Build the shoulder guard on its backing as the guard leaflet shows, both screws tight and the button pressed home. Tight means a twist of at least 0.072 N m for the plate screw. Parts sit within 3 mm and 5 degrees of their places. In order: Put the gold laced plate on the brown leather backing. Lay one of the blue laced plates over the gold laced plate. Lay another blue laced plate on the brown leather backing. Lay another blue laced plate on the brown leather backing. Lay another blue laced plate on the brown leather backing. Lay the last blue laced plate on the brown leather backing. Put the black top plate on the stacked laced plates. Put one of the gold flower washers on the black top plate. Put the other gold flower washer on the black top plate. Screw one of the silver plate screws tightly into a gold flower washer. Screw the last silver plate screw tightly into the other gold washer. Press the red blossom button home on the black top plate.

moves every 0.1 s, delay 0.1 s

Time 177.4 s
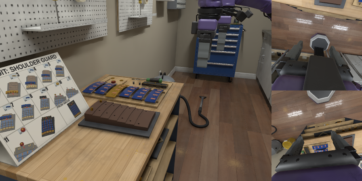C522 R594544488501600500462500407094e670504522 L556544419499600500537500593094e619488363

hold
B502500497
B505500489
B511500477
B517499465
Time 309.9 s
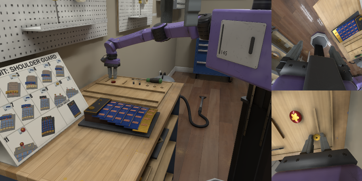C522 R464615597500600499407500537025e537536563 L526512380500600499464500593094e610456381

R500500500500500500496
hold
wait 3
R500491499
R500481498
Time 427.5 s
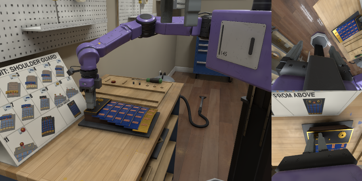C522 R457601456499600499514501599015e514523513 L526512379500600499464500593094e610456381

R500500500501463500500
R500500499501462500500
R500499500500463500500
R500499500500462500500
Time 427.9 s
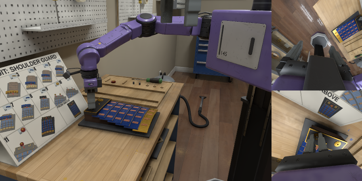C522 R457601456498600500468500595015e514522513 L526512379500600499464500593094e610456381

R500500501500463500500
R500500500500463500500
R500500500500470500500
R500500500500482500500
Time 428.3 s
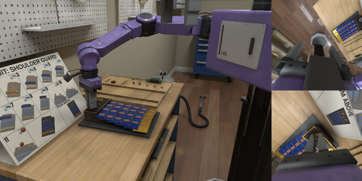C522 R457601457499600499429500570015e514522513 L526512380500600499464500593094e610456381

R500500500500493500500
hold
hold
hold
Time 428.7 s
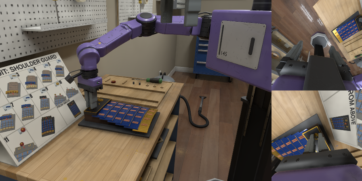C522 R457601457499600499419500558015e514522513 L526512379500600499464500593094e610456381

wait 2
R501500500500500500496
hold
R500500500500500500497
hold
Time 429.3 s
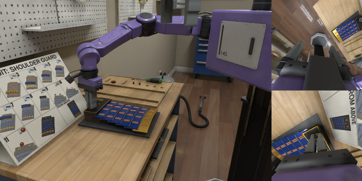C522 R457601457499600499419500558011e514522513 L526512379500600499464500593094e610456381

hold
hold
R500499500500500500497
hold
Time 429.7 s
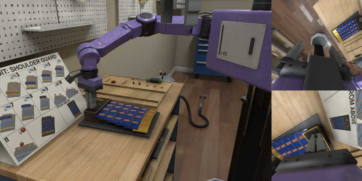C522 R457601457499600499419500558008e514522513 L526512380500600499464500593094e610456381

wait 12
R500500500500509500500
R500500500500525500500
R500500500500539500500
R500500500500547500500
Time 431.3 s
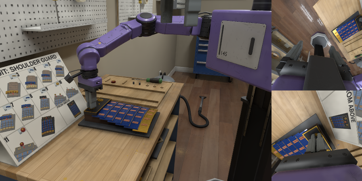C522 R457601457499600499425500566008e514522513 L526512379500600499464500593094e610456381

R500500500500548500500
R500500500500549500500
R500500500499548500500
R500500500499549500500
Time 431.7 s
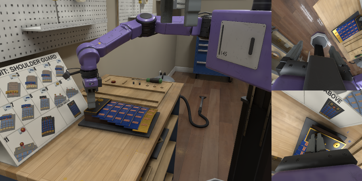C522 R457601456499600500474500596008e514522513 L526512379500600499464500593094e610456381

R501500500500548500500
R501500500500549500500
R501500500500549500500
R500500500500549500500
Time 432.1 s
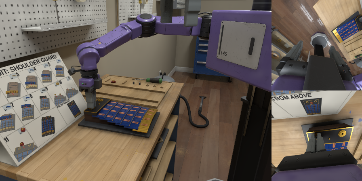C522 R457601456498600500533501595008e514523514 L526512379500600499464500593094e610456381

R500500500500484500500
hold
hold
hold
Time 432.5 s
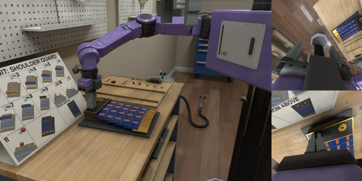C522 R457601456498600500540501592008e514523514 L526512379500600499464500593094e610456381

hold
R500500500500501500507
hold
hold
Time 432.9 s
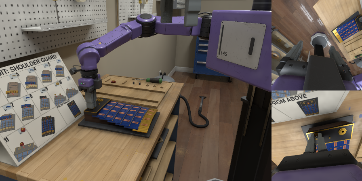C522 R457601456498600500534501594012e514523514 L526512379500600499464500593094e610456381

hold
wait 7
R500500500500493500500
R500500500500480500500
R500500500500469500500
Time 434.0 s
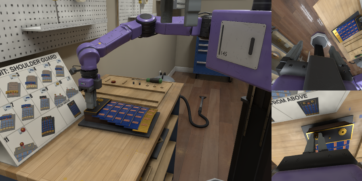C522 R457601456498600500530501595015e514523514 L526512379500600499464500593094e610456381

R500499500500464500500
R500499500500463500500
R500499500500462500500
R500500500500469500500
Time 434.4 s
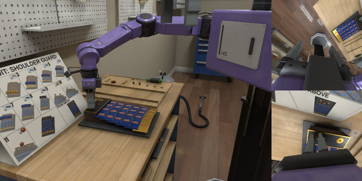C522 R457601456499600499487501599015e514523514 L526512379500600499464500593094e610456381

R500500500500482500500
hold
hold
hold
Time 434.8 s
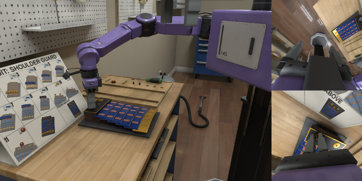C522 R457601456499600499466501594015e514522513 L526512379500600499464500593094e610456381

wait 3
R501500500500500500494
hold
R500500500500500500496
hold
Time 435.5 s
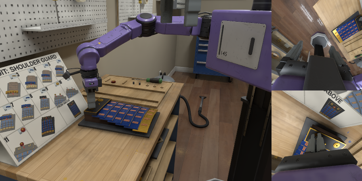C522 R457601456499600499466501594008e514522513 L526512379500600499464500593094e610456381

hold
R500500500500500500497
hold
hold
hold
R500500500500500500497
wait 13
R500500500500502500500
R500500500500507500500
R500500500500511500500
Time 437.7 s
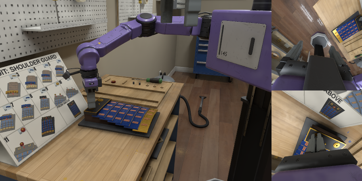C522 R457601456499600499467501594008e514522513 L526512379500600499464500593094e610456381

R500500500500513500500
R500500500500513500500
R501500500500513500500
R501500500500513500500
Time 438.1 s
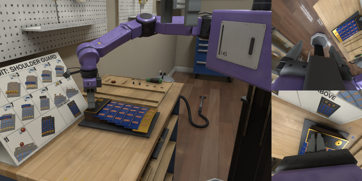C522 R457601456499600499480501598008e514522513 L526512379500600499464500593094e610456381

R501500500500513500500
R500500500500513500500
R500500500500513500500
R500500500500513500500
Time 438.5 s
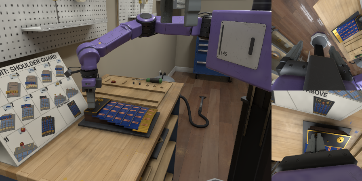C522 R457601456499600499498501600008e514522514 L526512379500600499464500593094e610456381

R500500500500513500500
R500500500500513500500
R500500500500513500500
R500500500500514500500
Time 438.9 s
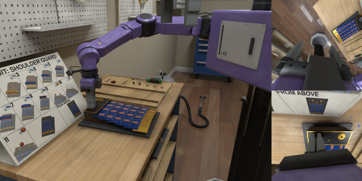C522 R457601456499600499514501599008e514523514 L526512379500600499464500593094e610456381

R500500500500512500500
R500500500500509500500
R500500500500506500500
R500500500500505500500
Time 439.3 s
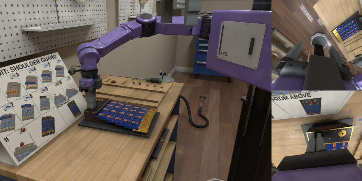C522 R457601456498600500527501596008e514523514 L526512379500600499464500593094e610456381

R500500500500505500500
R500500500500504500500
R500500500500504500500
R500500500500504500500
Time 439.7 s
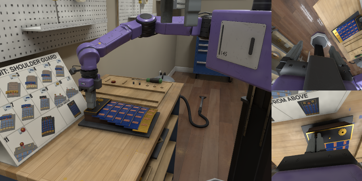C522 R457601456498600500532501595008e514523514 L526512379500600499464500593094e610456381

R500500500500505500500
R500500500500499500500
hold
hold
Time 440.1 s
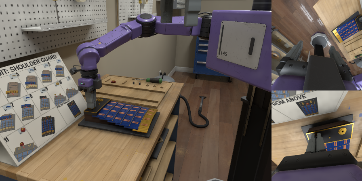C522 R457601456499600500534501594008e514523514 L526512379500600499464500593094e610456381

hold
hold
R500500500500500500507
hold
hold
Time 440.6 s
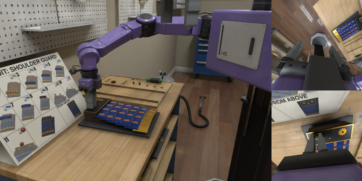C522 R457601456498600500533501594015e514523514 L526512379500600499464500593094e610456381

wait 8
R500500500500493500500
R500500500500481500500
R500500500500469500500
R500499500500464500500
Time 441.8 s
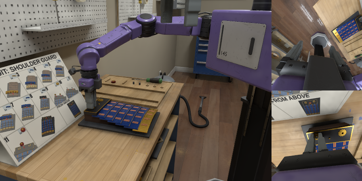C522 R457601456499600500525501597015e514523514 L526512379500600499464500593094e610456381

R500499500500462500500
R500499500500462500500
R500500500500469500500
R500500500500482500500
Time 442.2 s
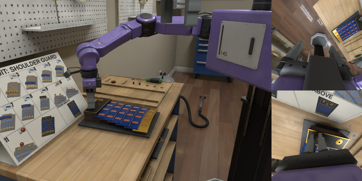C522 R457601456499600499486501599015e514522513 L526512379500600499464500593094e610456381

hold
hold
hold
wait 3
R501500501500500500486
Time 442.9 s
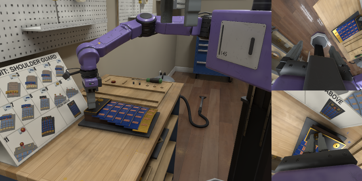C522 R457601456499600499465501594015e514522513 L526512379500600499464500593094e610456381

hold
hold
R500500500
hold
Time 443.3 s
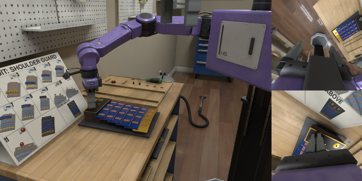C522 R457601456499600499465501594008e514522513 L526512379500600499464500593094e610456381

hold
hold
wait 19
R500500500500503500500
R500500500500507500500
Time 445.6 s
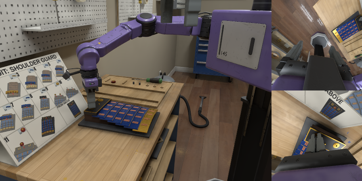C522 R457601456499600499465501594008e514522513 L526512379500600499464500593094e610456381

R500500500500511500500
R500500500500513500500
R500500500500513500500
R500500500500513500500
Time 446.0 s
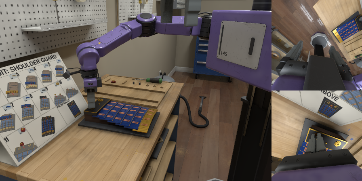C522 R457601456499600499477501597008e514522513 L526512379500600499464500593094e610456381

R500500500500512500500
R500500500500509500500
R500500500500507500500
R500500500500505500500
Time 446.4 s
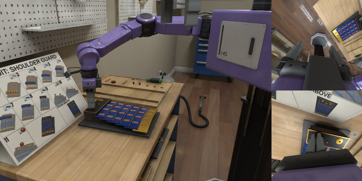C522 R457601456499600499489501599008e514522513 L526512379500600499464500593094e610456381

R500500500500505500500
R500500500500504500500
R500500500500505500500
R500500500500505500500
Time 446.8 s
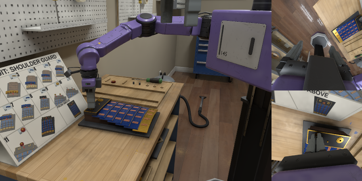C522 R457601456499600499495501600008e514522513 L526512379500600499464500593094e610456381

R500500500500505500500
R500500500500498500500
hold
hold
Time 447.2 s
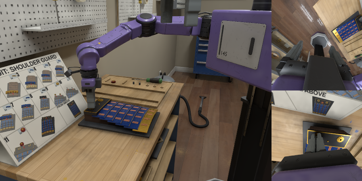C522 R457601456499600499497501600008e514522513 L526512379500600499464500593094e610456381

hold
hold
R500500500500500500514
R500500500500500500507
hold
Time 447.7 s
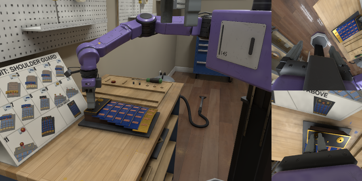C522 R457601456499600499495501600022e514522513 L526512379500600499464500593094e610456381

hold
hold
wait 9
R500500500500500500486
hold
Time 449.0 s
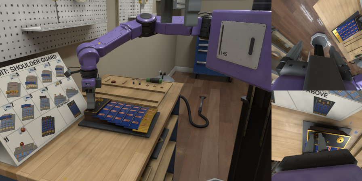C522 R457601456499600499495501600015e514522513 L526512379500600499464500593094e610456381

hold
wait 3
R500500500500504500500
R500499500500508500500
R501499500500511500500
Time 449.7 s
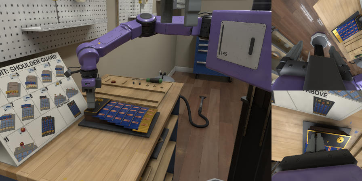C522 R457601456499600499497501600008e514522513 L526512379500600499464500593094e610456381

R501499500500511500500
R501499500500509500500
R501499500500507500500
R500499500500505500500
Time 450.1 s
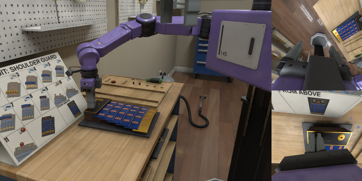C522 R457601456499600499509501600008e514522514 L526512379500600499464500593094e610456381

R500499500500504500500
R500500500500504500500
R500500500500505500500
R500500500500507500500
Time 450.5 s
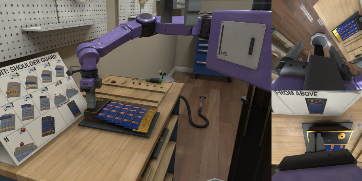C522 R457601456499600500515501599008e514523513 L526512379500600499464500593094e610456381

R500500500500509500500
R500500500500511500500
R500500500500511500500
hold
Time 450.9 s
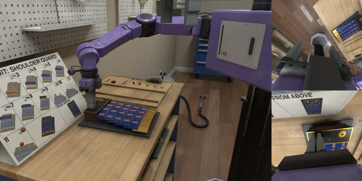C522 R457601456499600500526501597008e514523513 L526512379500600499464500593094e610456381

hold
hold
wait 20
R500500500500501500500
R500500500500504500500
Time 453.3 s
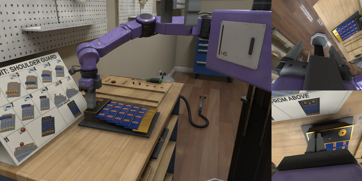C522 R457601456499600500530501595008e514523513 L526512379500600499464500593094e610456381

R500500500500508500500
R500500500500511500500
R501500500500511500500
R501500500500511500500
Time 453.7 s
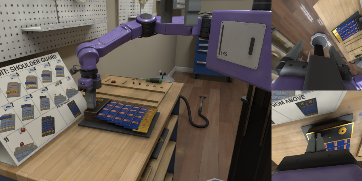C522 R457601456499600500539501592008e514523513 L526512379500600499464500593094e610456381

R501500500500511500500
R501500500500512500500
R500500500500512500500
R500500500500511500500
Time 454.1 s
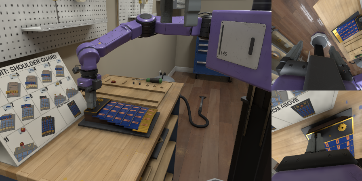C522 R457601456499600500551501586008e514523514 L526512379500600499464500593094e610456381

R500500500500511500500
R500500500500498500500
hold
hold
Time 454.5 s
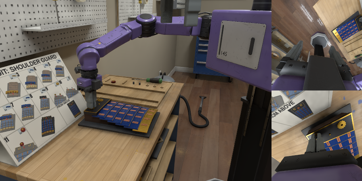C522 R457601456499600500556501583008e514523514 L526512379500600499464500593094e610456381

hold
hold
R500500500500513500500
R500500500500527500500
R500500500500538500500
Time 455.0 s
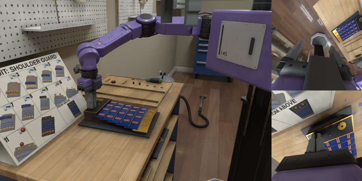C522 R457601456499600500556501583008e514523514 L526512379500600499464500593094e610456381

R500500501500538500500
R500500501500531500500
R500500500500522500500
R501500500500516500500
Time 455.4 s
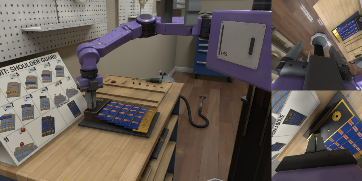C522 R457601456499600500586501551008e514523514 L526512379500600499464500593094e610456381

R500500500500513500500
R500500500500513500500
R500500500500514500500
R500500500500522500500
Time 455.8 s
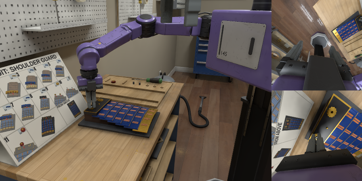C522 R457601456499600501593501536008e514523514 L526512379500600499464500593094e610456381

R500500500500531500500
R500500500500537500500
R500500500500537500500
R500500500500526500500
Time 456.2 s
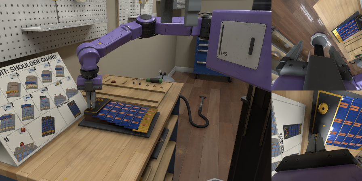C522 R457601456499600501600501501008e514524514 L526512380500600499464500593094e610456381

R500500500500494500500
hold
hold
hold
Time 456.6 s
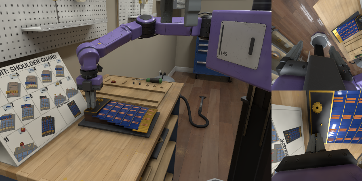C522 R457601456500600501600500493007e514524514 L526512379500600499464500593094e610456381

hold
R500500500500503500500
R500500500500507500500
R500500500500511500500
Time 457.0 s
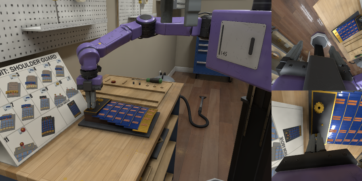C522 R457601456499600501600501494008e514524514 L526512379500600499464500593094e610456381

R500500500500498500500
hold
hold
hold
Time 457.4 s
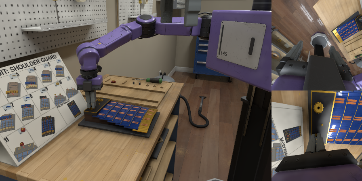C522 R457601456499600501600501494008e514524514 L526512379500600499464500593094e610456381

hold
R500500500500500500515
hold
hold
hold
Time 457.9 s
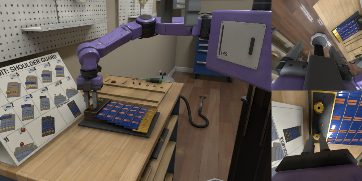C522 R457601456499600501600501494023e514524514 L526512379500600499464500593094e610456381

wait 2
R501492501500498500500
R502485502500495500500
R504482505500489500500
R506486508500483500500
